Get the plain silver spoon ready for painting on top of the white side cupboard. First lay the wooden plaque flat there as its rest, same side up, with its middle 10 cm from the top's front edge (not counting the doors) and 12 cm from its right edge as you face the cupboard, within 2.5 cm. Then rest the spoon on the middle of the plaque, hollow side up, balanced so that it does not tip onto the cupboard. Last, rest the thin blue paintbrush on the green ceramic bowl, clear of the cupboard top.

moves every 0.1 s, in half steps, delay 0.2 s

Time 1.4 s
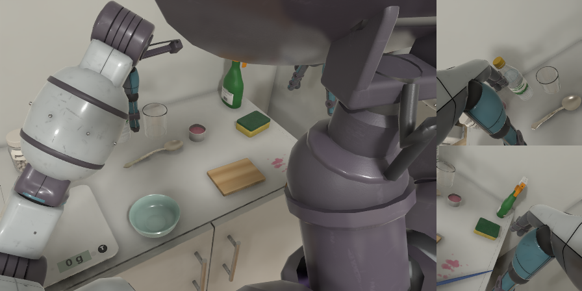C539 R573616446500600500445500583119t521487652i530630654m506630655e677594361 L454613416500600501555500417119t521514652i530370654m506370654e427633317

hold
Ri499500500m500498500
Ri497500500m500476498
Ri494500500m501446482
Ri493500499m502432454
Rm502450448
Rm502477461
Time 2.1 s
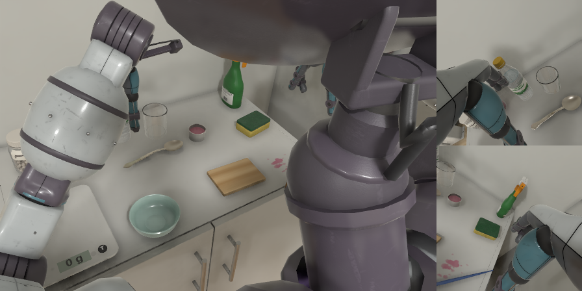C539 R573616446500600500445500583096t521486652i524628653m507577637e677594361 L454613416500600501555500417119t521514652i530370654m506370654e427633317

hold
Rm501498492
Ri499499500m500500494
R499502499500498500500t500503501i499496500
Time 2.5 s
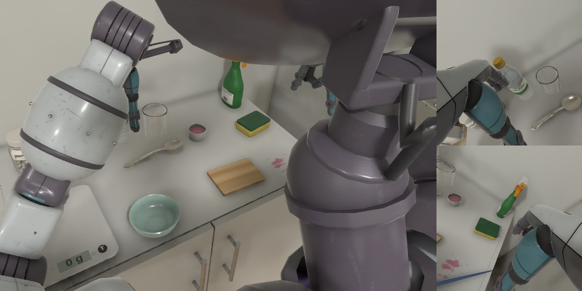C539 R573616446500600500445500583083t521486652i522625654m509554597e677594361 L454613416500600501555500417119t521514652i530370654m506370654e427633317

R499506496499496501500t500507501i499493500
R499512493499494501500t500510501i500493499
R499516490499494501500t500511501i500493499
R496520487498492504500t500510500i500493499
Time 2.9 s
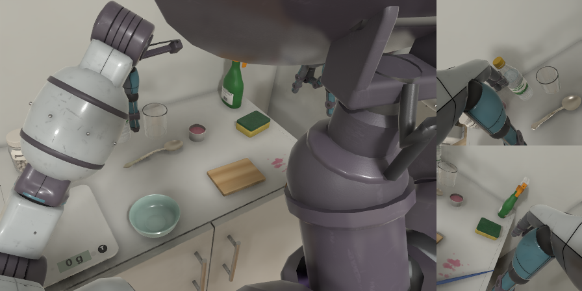C539 R573617445500600499443500582072t522493653i521616655m508555593e677595360 L454613416500600501555500417119t521514652i530370654m506370654e427633317

R495522486498490504500t500511500i500492500
R495526483496486504500t500511500i500490497
R494530481496484504500t500510499i501489491
R495534480496484504500t500510494i502489486
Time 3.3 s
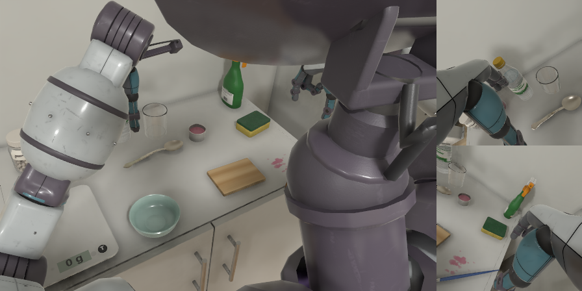C539 R572621442498600498437500578054t522506653i521606654m508555593e677599358 L454613416500600501555500417119t521514652i530370654m506370654e427633317

R494534479497484506500t502511487i503491484
R494532479496484504500t502511482i502491489
R494534479494484505500t502507485i502491494
R494534479494484505500t500507492i501490499
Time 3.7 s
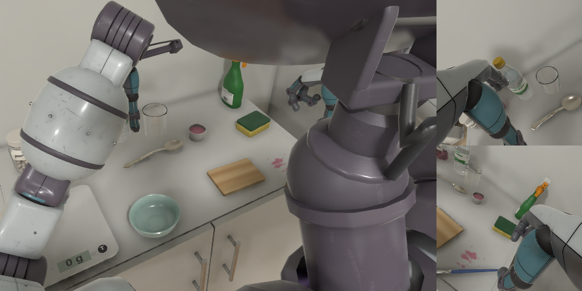C539 R571628438495600495429500570032t524521642i524592637m508555593e677604354 L454613416500600501555500417119t521514652i530370654m506370654e427633317

R494534479496484504500t500508497i501495500
R495534480496484504500t500510499i501495500
R495534480496484504500
R492536480494484503500t500502500
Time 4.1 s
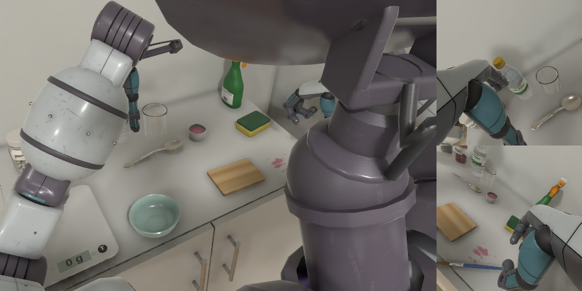C539 R569635433493599491421500561019t524530633i526583635m508555593e677608351 L454613416500600501555500417119t521514652i530370654m506370654e427633317

R491536478494484503500t500501500i500499500
R494536481496484504500t500501500
R495540483496486504500t500499500i500499500
R496538484494488503500t500502499i500497499m500500499
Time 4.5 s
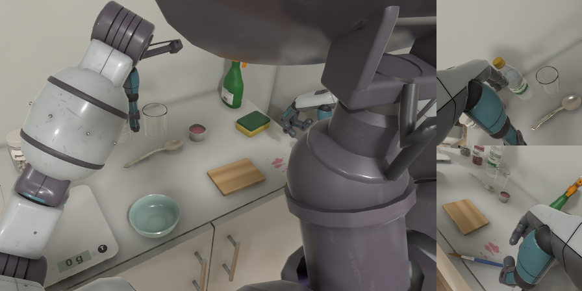C539 R568642429492599487415500552014t524534633i526581635m508555593e677610349 L454613416500600501555500417119t521514652i530370654m506370654e427633317

R495534486496490501500t500501500i499500500m500499500
R495530488497492503500i500499500
R496528490497492503500t500501500i500502500m500500501
R499524493t500501500i500501500
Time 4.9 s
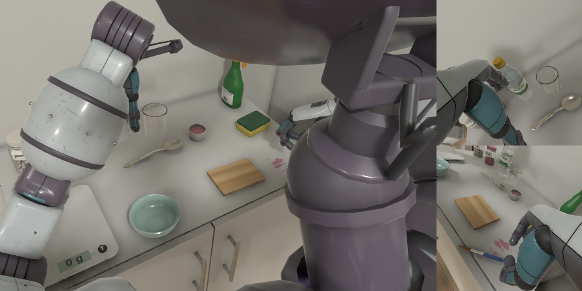C539 R567649425491598483411500545012t524535633i526580635m508554593e676612348 L454613416500600501555500417119t521514652i530370654m506370654e427633317

R499520496497496500500
R499516496497496500500
R499512496
R500508497500498500500
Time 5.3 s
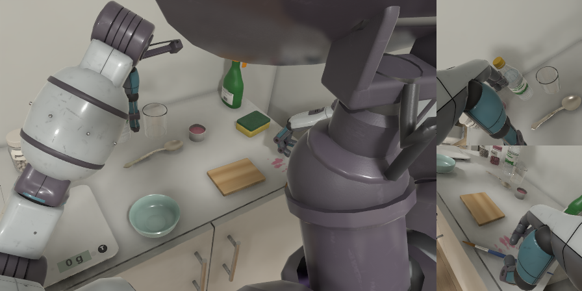C539 R566653424492598481409500542012t524536633i526581635m508554593e676613348 L454613416500600501555500417119t521514652i530370654m506370654e427633317

hold
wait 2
R500502500
R501506499
R501510499
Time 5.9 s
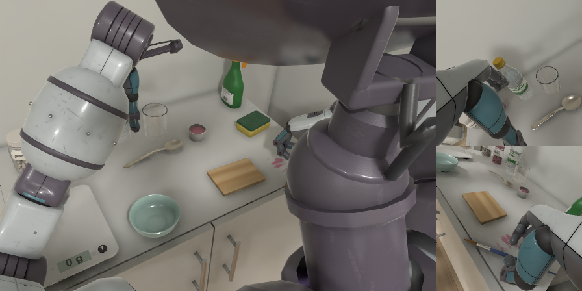C539 R566654424492598481409500541012t524536633i526581635m508554593e676613348 L454613416500600501555500417119t521514652i530370654m506370654e427633317

R501510499
R501510499
R501512499
R501514499
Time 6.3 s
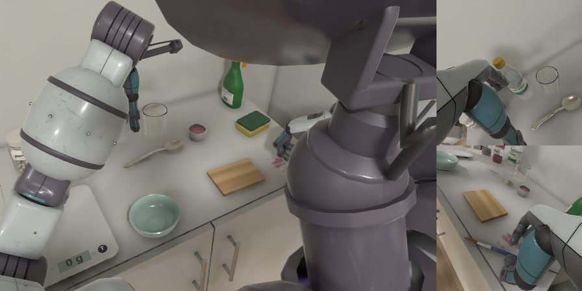C539 R567656424492598481409500541012t524536633i526581635m508554593e676614347 L454613416500600501555500417119t521514652i530370654m506370654e427633317

R500512500
R500512500
R499512501
R500512500
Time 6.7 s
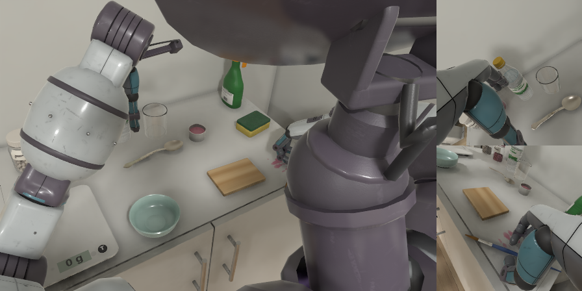C539 R567659423492598481409500541012t524536633i526581635m508554593e675615347 L454613416500600501555500417119t521514652i530370654m506370654e427633317

R500512500
R500512500
R500500500
R500498500t500500501
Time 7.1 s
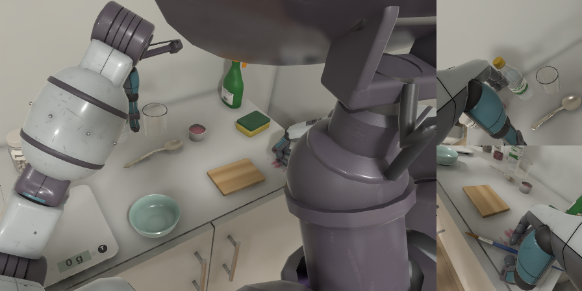C539 R567661423492598481409500541011t524536632i526581635m508554593e675615346 L454613416500600501555500417119t521514652i530370654m506370654e427633317

hold
hold
hold
hold
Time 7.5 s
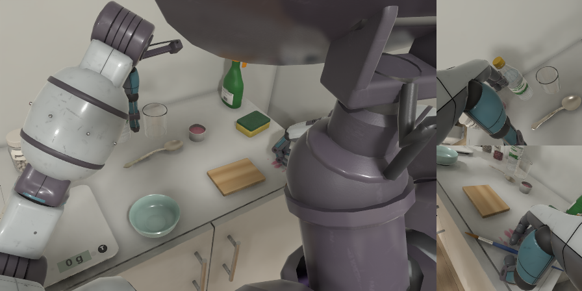C539 R567660423492598481409500541011t524536633i526581635m508554593e675615346 L454613416500600501555500417119t521514652i530370654m506370654e427633317

R499500499t500503500i500497500
Rt500504500i501495500
Rt500504500
Ri501495500
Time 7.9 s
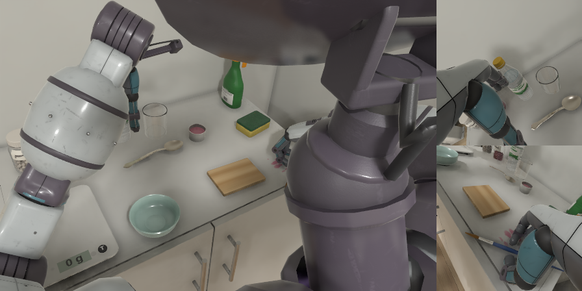C539 R567660423492598481409500541008t524538633i526579635m508554593e675615346 L454613416500600501555500417119t521514652i530370654m506370654e427633317

Rt500502500i500495500
Rt500502500
Rt500503500i500495500
Rt500504500i501495500
